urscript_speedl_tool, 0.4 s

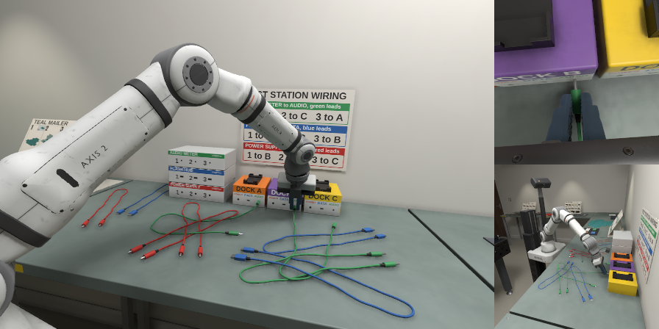R 167 291 785, 10 89 44, 97 0 -23, 10. Base. Camera 324, 1 20 98, 100 -4 0

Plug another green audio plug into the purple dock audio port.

speedl(in_tool([0.021, 0.001, 0.008, 0.00, 0.00, 0.00]), a=5)
rq_move(255)
set_base([0.000, 0.000, 0.000])
